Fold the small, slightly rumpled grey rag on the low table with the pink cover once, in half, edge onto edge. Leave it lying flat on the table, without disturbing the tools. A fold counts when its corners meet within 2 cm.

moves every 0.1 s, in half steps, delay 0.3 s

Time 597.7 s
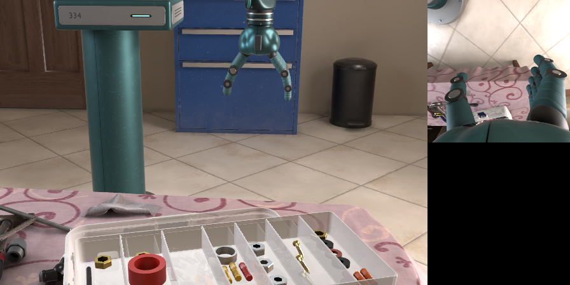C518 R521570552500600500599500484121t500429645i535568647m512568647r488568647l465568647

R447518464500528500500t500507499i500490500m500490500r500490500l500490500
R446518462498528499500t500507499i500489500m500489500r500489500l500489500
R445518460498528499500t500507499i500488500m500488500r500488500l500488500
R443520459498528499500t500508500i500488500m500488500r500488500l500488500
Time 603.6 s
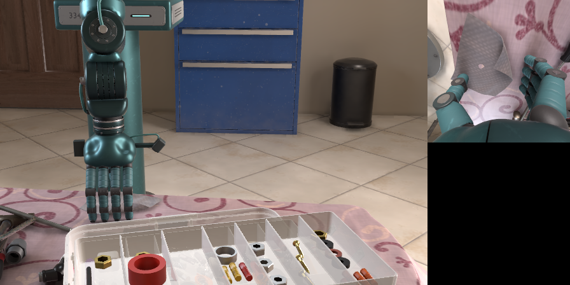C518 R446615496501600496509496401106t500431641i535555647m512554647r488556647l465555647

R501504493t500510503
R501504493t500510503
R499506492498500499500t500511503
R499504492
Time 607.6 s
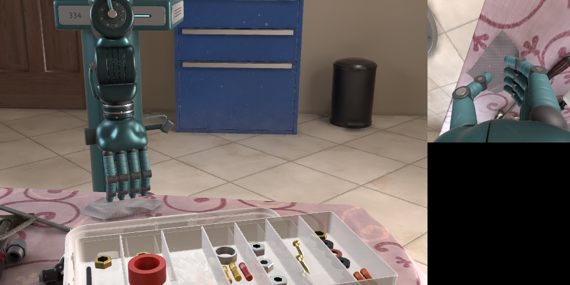C518 R451609499502600495540495409021t500478644i535517646m512517647r488518647l465518646

R506522502
R506526502
R504522501
R503518500502500501500
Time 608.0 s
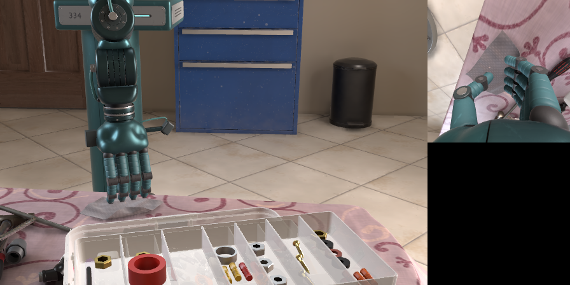C518 R452611499502600496540495409021t500479644i535518647m512518647r488518646l465518647

R501512498
hold
hold
Rt500496501i500504500m500504500r500504500l500504500
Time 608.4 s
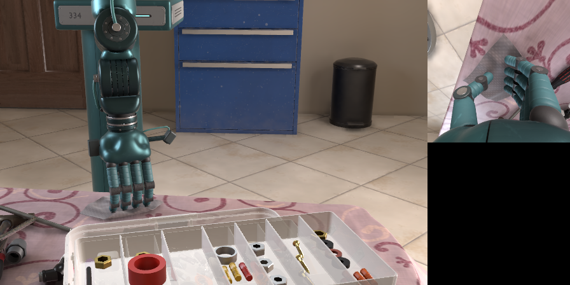C518 R452615499502600496540496409021t500479644i535518647m512518647r488518646l465518647

R501504496t500491501i500508500m500508500r500508500l500508500
R503504493t500486500i500510500m500510500r500511500l500510500
R503504493t500481500i500511500m500511500r500512500l500511500
R502504494t500478499i500512500m500512500r500512500l500512500
R501504496t500475499i500512500m500512500r500512500l500512500
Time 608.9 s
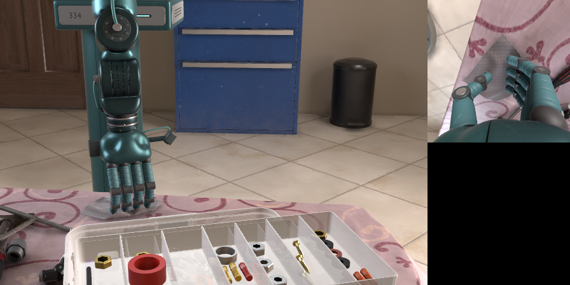C518 R453614498502600496540496409029t500476644i535523647m512523647r488523647l465523647

R502504494t500474498i500512500m500512500r500511500l500512500
R502504494502500501500t500475497i500512500m500512500r500512500l500512500
R502504494t500476496i500512500m500512500r500512500l500512500
R502504494t500480496i500510500m500510500r500511500l500510500
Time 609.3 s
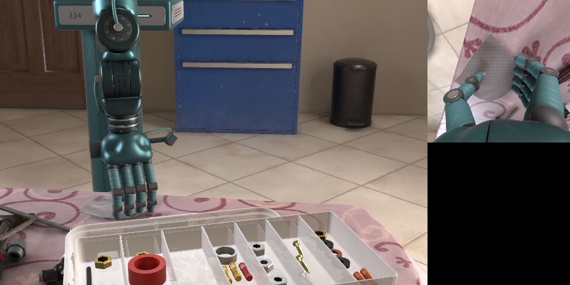C518 R453615496502600496541496409067t500454643i535539647m512539647r488539647l465539647

R503502493t500492500i500508500m500508500l500507500
R503502490t500506503i500506500m500506500r500503500
R503502490t500512504
R503504490t500512503
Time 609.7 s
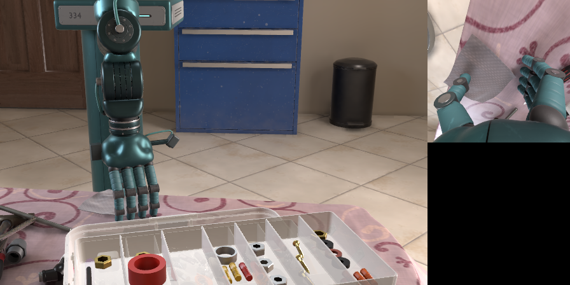C518 R454615495501600497541497409101t500432641i535551647m512551647r488552647l465551647

R505504491t500512503i500499500m500500499
R506504489500500500500t500512502m500499500
R505504491t500509502i500500499m500499500
R503504490t500510501i500499500m500499500r500498500l500498500
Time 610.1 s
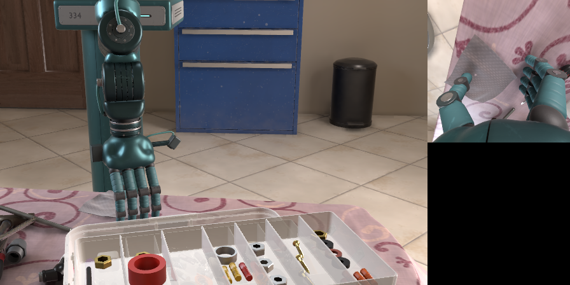C518 R455615493501600498541498409097t500439643i535554647m512554647r488552647l465553647

R502506494t500511501i500498500m500498500r500497500l500497500
R501506496t500503500i500499500m500499500r500501500l500501500
R500498497l500501500
R500486497t500502501l500502500
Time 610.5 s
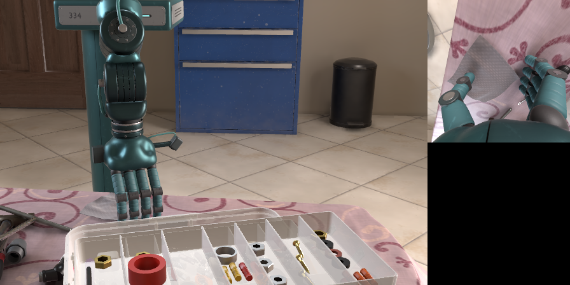C518 R456615492500600499541499409091t500443644i535553647m512553647r488551647l465552647

R499472502
R498460506t500501500
R497462503
R499480502
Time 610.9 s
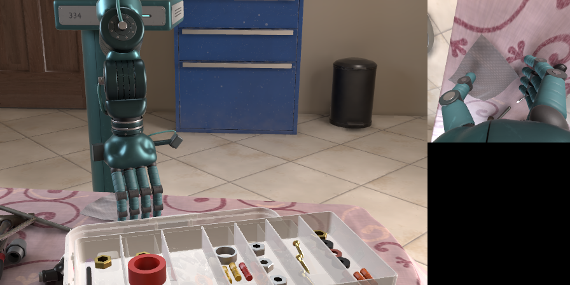C518 R456612491501600498541498409090t500445644i535552647m512552647r488553647l465553647

Rt500499500
hold
hold
R499498502500520500500t500504500i500496500m500496500r500497500l500497500
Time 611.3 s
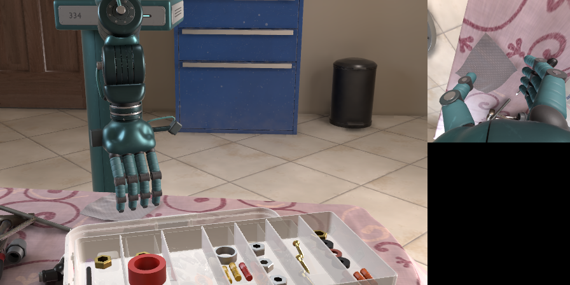C518 R455607492501600498541498409089t500445644i535552647m512552647r488553647l465553647

R496498502500540500500t500507500i500493500m500493500r500494500l500494500
R495498503500546500500t500510500i500490500m500490500r500491500l500491500
R495498503500546500500t500510500i500489500m500489500r500489500l500489500
R495498503500548500500t500508500i500489500m500489500r500488500l500488500
R495498503500548500500t500507500i500488500m500488500r500488500l500488500
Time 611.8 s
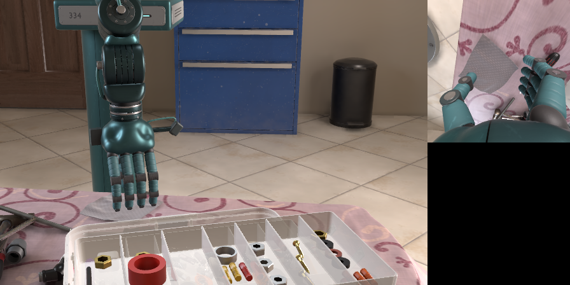C518 R455607492500600498523498403082t500448644i535548646m512548647r488549647l465549647

R495498503501548498500t500506500i500488500m500488500r500489500l500489500
R496498502501548498500t500507500i500488500m500488500r500489500l500489500
R495500503502548501500t500509500i500489500m500489500r500488500l500488500
R496500505502550501500t500511500i500495500m500495500r500494500l500494500
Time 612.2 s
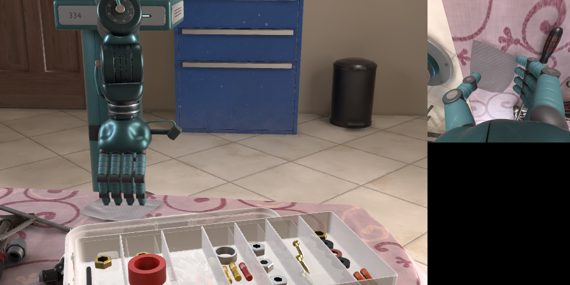C518 R454606493500600498487498401060t500456645i535534647m512534647r488535647l465535647

R496500505500550500500t500512500i500496500m500496500r500495500l500494500
R495500503500550500500t500512500r500497500
R495500503500552500500t500503499r500497499l500497499
R495500503500552500500t500511497i500494499m500494499r500494499l500494499
